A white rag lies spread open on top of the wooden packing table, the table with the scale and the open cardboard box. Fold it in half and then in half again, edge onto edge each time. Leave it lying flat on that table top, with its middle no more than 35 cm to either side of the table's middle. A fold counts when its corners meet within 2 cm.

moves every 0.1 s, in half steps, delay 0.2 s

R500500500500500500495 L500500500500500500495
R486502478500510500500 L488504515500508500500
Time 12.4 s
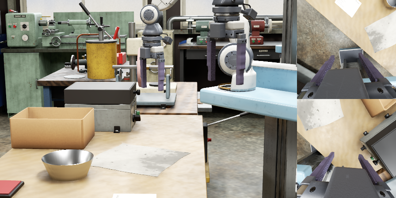C510 R501570672500600500437500577080e556460656 L544545549500600500437500578080e610461574

R467506445500524500489 L470508538500522500489
R451512417500534500500 L454516555500536500500
R446516407500540500495 L449522562500542500495
R444518407498542501500 L450530564500542500500
R445522409498542501495 L450534561500542500495
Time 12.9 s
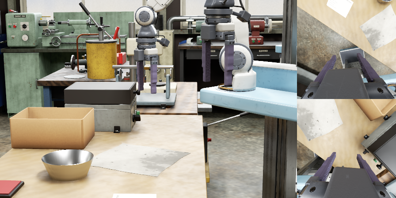C510 R494571660501600501451500587064e551461654 L537547557500600500452500588064e605462575

R448524412498542501500 L452542560500542500500
R450528415498542501494 L455548557500542500494
R452530419498542501500 L456556554501542502500
R454532423498542501495 L458560550503542501495
R456536426498542501500 L460568550503540501500
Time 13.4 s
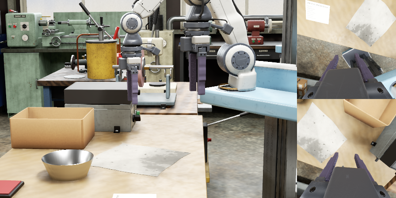C510 R482577641500600500481500598053e538466648 L527557571500600499482501598053e594466577

R459538429500544500500 L461574547500540500500
R462542434500544500500 L463580546500542500500
R463544436500542500500 L465586542500542500500
R463548440498542501500 L469592541501542502500
R466552443498542501500 L470600538501542502500
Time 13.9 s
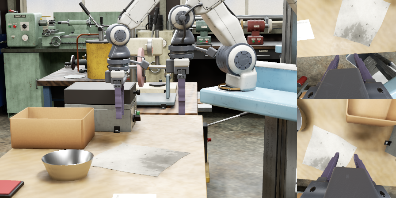C510 R473586625501600501514499599048e526473640 L518574581501600500515500599048e581473581

R468554447498542501500 L471606535501540502500
R470556450499540503500 L473610534500540500500
R476544463501532502500 L480586526500532500500
L489550514
R496508493
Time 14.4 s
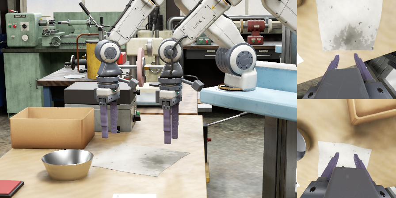C510 R466598614500600500544500590048e516482632 L512597589501600500544500590048e567485585

hold
hold
R500504500 L500504500
R493528504 L495528503
R486554507 L489554505
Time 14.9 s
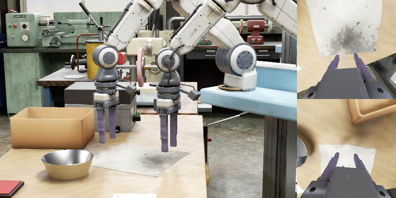C510 R466599613500600501546500589048e515483631 L511599589500600500546500589048e566487585

R486564507 L489564505
R493554504 L493554504
R498534501 L498534501
R500518500498500501489 L500518500500500500489
R502506499 L502508499
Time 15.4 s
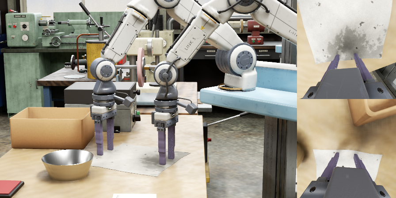C510 R464610614500600501546499589048e509490630 L509610590500600500546500589048e561494586

R504506498500500500490 L504510498500500500490
R505506497500500500490 L505508497
R505506497499500498490 L507508496500500500490
R505506497499500498490 L509510495500500500490
R505506497499500498490 L507510496500500500491
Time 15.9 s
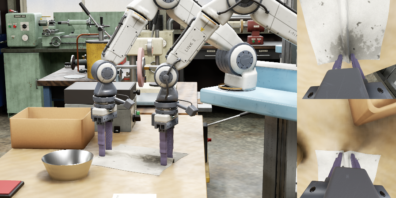C510 R464610614499600500546500589020e509490630 L510610590500600500546500589018e561493586

R507506496500500500491 L509510495499500498491
R507506496500500500495
R507506496 L509510495
L509508495499500498495
R505506497
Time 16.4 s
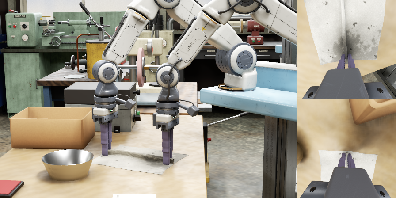C510 R465610613499600500546500589007e509490630 L510610590499600500546500589006e561493586

hold
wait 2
R494478480499500498500 L495480478
R484450461497500499500 L485452458498500501500
R473424447495500503500 L474426446495500503500
R473418447493500504500 L473418447493500504500
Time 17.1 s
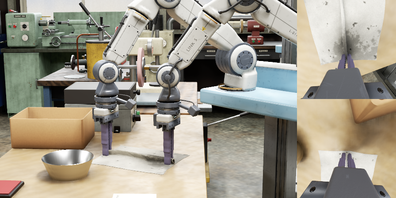C510 R465608611500600500546500589006e511489629 L510608587500600499546501589006e562492584

R473420447493500504500 L471420447493500504500
R474422448493500504500 L473422447493500504500
R475422452489500505500 L475422450489500505500
R479430459486500507500 L479428459486500507500
R492456484486500507500 L492456484486500507500
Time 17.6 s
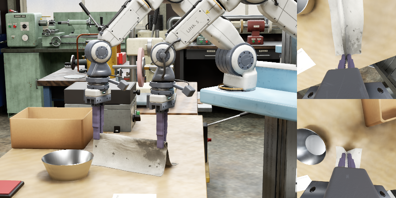C510 R459591599497600495546506589006e516484628 L504591576497600495546506589006e567485579

R506486512488500506500 L506486512488500506500
R522508543489500505500 L522510543488500504500
R533514564491500505500 L532514562491500505500
R539516577493500504500 L541516576491500505500
R543522584495500503500 L545520583
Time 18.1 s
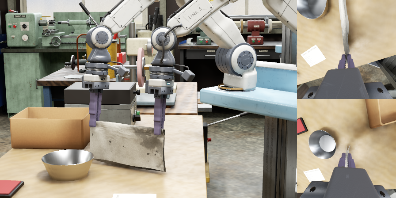C510 R459584600492599485545517588006e520478633 L505584576492599485546517587006e571481584

R545536583 L545536583496500502500
R542552582 L541552580
R538566575 L540568574
R536574571 L538574570
R535574563 L535574563
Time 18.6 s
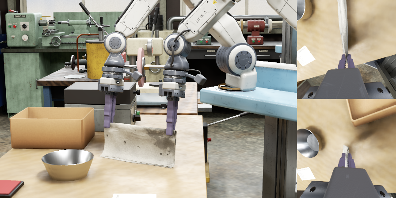C510 R468592618490598482545521587006e522475642 L514592594490598481545521587006e573481594

R532566558 L530568559
R525550550 L526552547
R520534539 L521534536
R512518523 L512516523
hold
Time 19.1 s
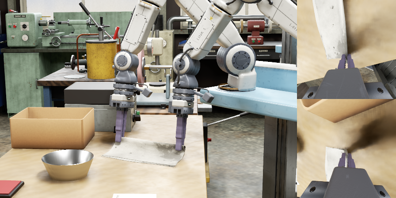C510 R475606631490598482545521587006e516479647 L521606607490598481545521587006e570487603

hold
hold
L500500500
R500500500500500500508 L500500500500500500510
hold
hold
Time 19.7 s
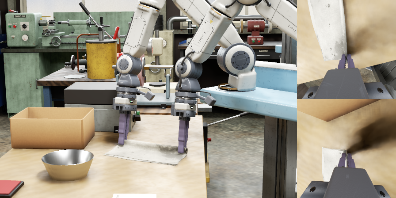C510 R476608633490598482545520587009e515480647 L522608609490598482545521587008e570488604

hold
L500500500500500500497
L500500500500500500509
hold
hold
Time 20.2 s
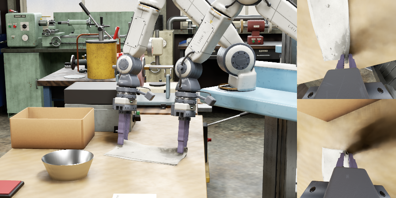C510 R476608633490598482545521587014e515480648 L522608609490598482545521587015e570488604

R501500502
R505500509502500499500 L505500509504500498500
R509500518505500497500 L509500518507500496500
R514500522511500495500 L513500525511500495500
R515500526516500492500 L516500528514500493500
R515494526516500492500 L516494528516500492500
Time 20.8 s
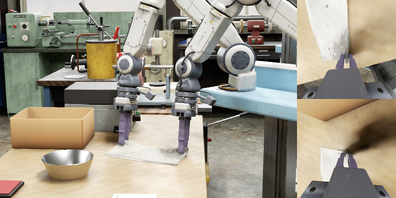C510 R477608635492598485545517588014e516479648 L523608612492599485545517587015e570488604

R514486527516498492504 L513486525516502492504
R510474520511486495500 L506474515512516494500
R507464510508470498507 L498462505509530495505
R507460501504458500500 L488458495506542499500
R512460496503454501504 L481460489504546500504
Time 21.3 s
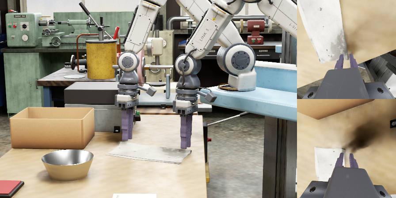C510 R480604640497600494539506592023e519477647 L525604616497600495553506585023e572485602

R514466493502454499500 L473466482504546500500
R517470494502454499504 L468472481504546500503
R518476491503454501500 L461476477504546500500
R521480489503454501504 L459480476504546500504
R523486488503454501500 L455484474504546498500
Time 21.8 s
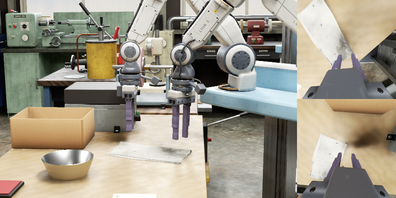C510 R483597639499600496504504600031e525472647 L519597613496600500579503561030e573482597

R525490487502454499504 L452488473506546499504
R527492486500454500500 L451494474506548499500
R528496484500454500504 L449496475504548500504
R527498482503454501500 L447500475504546500500
R526502480503454501500 L446500478504546500500
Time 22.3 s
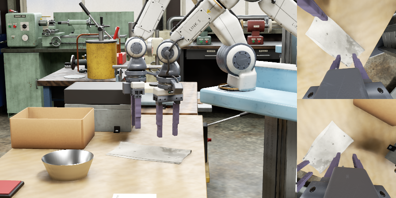C510 R489594636499600496469503595043e530470646 L509594607498600506596500529042e567487592

R528504479503454501500 L449504479504546500500
R527506477502454499500 L449506483504546500500
R526508476502454499500 L452510486504546500500
R523510475503454501500 L455510491504546500500
R520512474501454502500 L461512498504546500500
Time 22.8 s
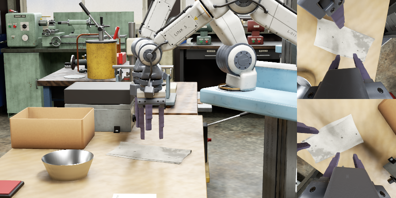C510 R494595631500600498437501578043e532469642 L497595602501600509600499494042e560496589

R519514470501456502500 L465512502506546499500
R516514469502456499500 L471514508506546499500
R511514469502458499500 L476514515504544500500
R507510478500470500500 L486510512503530501500
R503504489500484500500 L493506508
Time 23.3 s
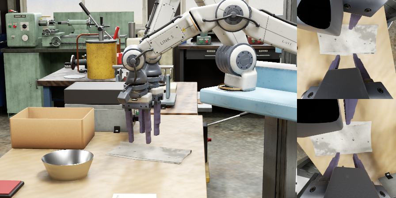C510 R498598624500600500413500550043e531470638 L489598604506599512590500457042e553507588

hold
hold
hold
R508528507500494500500 L513528504500494500500
R516554514500490500500 L524554508500490500500
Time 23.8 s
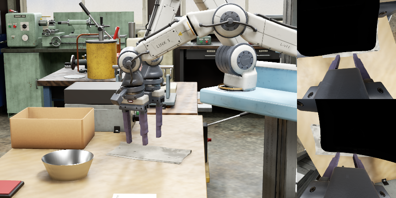C510 R499599624500600500411500546043e531470637 L489599604506599512589500454042e552509589

R516564514500490500500 L522564509500490500500
R508552507 L512552505
R501532502 L504532503
R500518500500500500491 L501518502500500500492
R501506502
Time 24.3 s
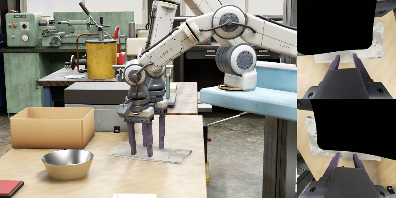C510 R501610625500600500409500541043e523476634 L492609605506599512591500459042e552510590

R502506504500500500490 L502508504500500500490
hold
R503506505500500500490 L505508504502500499490
R503506505500500500490 L505508504502500499490
R503506505500500500492 L505508504502500499492
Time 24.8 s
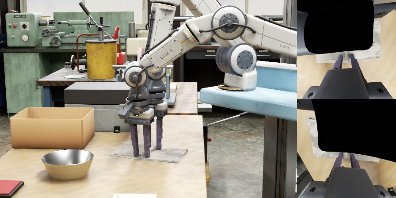C510 R501610626500600500409500541015e522476634 L492609606505599512591501459015e552510590

R503506505500500500492 L505508504499500498493
R503506505 L505508504499500498495
R504506507 L505508506
hold
L505508504
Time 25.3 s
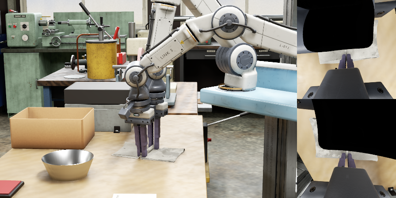C510 R501610627499600499409500541007e523476635 L492609607505599512591500459003e552510591

hold
hold
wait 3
R479478498 L480480497502500499500
R456450493503500501500 L455452491503500501500
R436426490502500504495 L435428488502500504500
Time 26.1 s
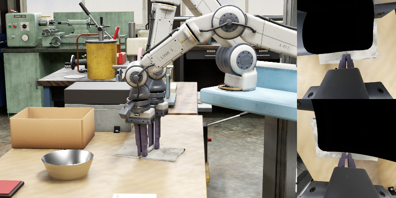C510 R501610627500600499409500541007e523476635 L492609607505599512591500459003e552510591

R434418489503500505500 L434420489503500505500
R434418489 L434422489505500513500
R435420488503500505500 L435422488508500520500
R441420490504500507500 L440420488511500526500
R450426490505500511500 L448424491513500525500
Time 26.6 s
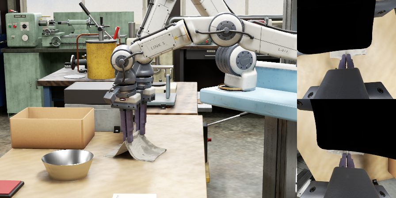C510 R488594625497600501409497541003e531470639 L479594605501599515591506459003e550515588

R478452489505500509500 L478454487506500512500
R511484486505500509500 L508484485500500500500
R543508478504500507500 L543508478495500491500
R563516470 L563514470495500491500
R578518464503500505500 L578516464
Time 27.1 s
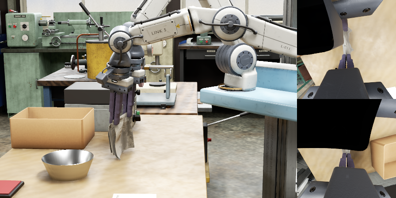C510 R482583622491599504409490541003e537467639 L473583602491598520590517459003e552509585

R586522463 L586522461499500498500
R586536463 L586534463
R583552464 L585552463
R577570465 L579570466
R573580467 L575578466
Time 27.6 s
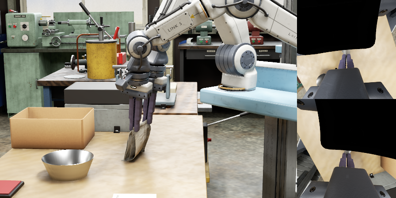C510 R500588614487599506410486541003e543466634 L490588594493598518590514459003e561493581

R566580471 L566576471
R561570474 L560570472
R552550478 L550552479
R543532483 L540532482
R527516491 L524514490
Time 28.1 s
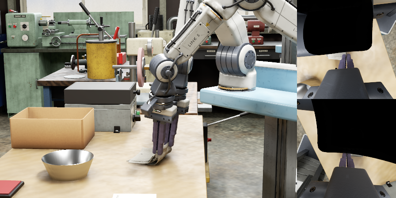C510 R515606607487599506410486540003e539472620 L506606587493598518590514459003e562491578

hold
R502502499
L500500500
hold
hold
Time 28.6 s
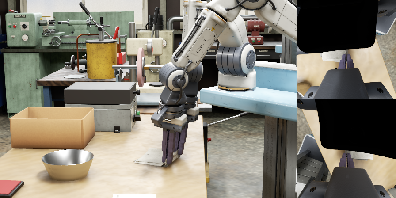C510 R519608606487599506410486541003e539474617 L510607586493598518590514459003e563491577

R500500500500500500512 L500500500500500500512
hold
hold
hold
hold
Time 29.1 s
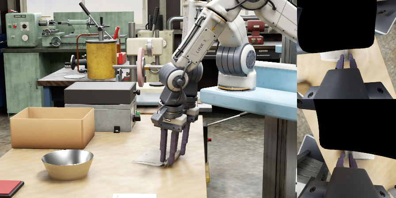C510 R519608606487599506410486541015e539474617 L510607586493598518590514459015e563491577

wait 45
R502500499 L502500499
R509500495 L509500495
R519500493 L520500492
R529500490497500495500 L528498488497500495500
R529496487495500489500 L529496487495500489500
R526492489494500488500 L528492488494500488500
R518484491494500488503 L520484490494500488503
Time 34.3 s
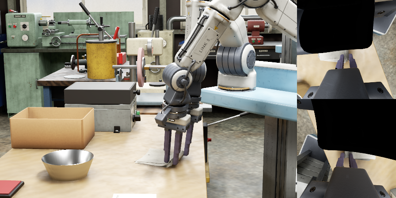C510 R523607604490599504409489541015e541473616 L514607584496598517591511459015e564489576

R489468505495500491500 L491468505495500489500
R457456522496500493500 L456456520
R429464536497500495500 L425464534497500495500
R415482544 L410484539
R412508547500500496500 L409508542500500496500
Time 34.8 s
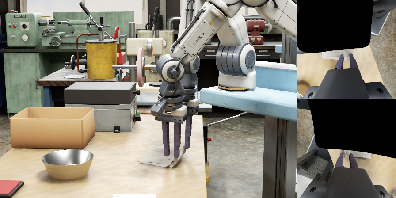C510 R518601606497600501409497541018e541469625 L509601586503599513591503459018e563490579

R419524544501500497503 L418524537
R439538534499500498500 L439538529499500498500
R461542520 L460544518
R480536510 L480536510
R493524504500498500500 L493524504500500500500
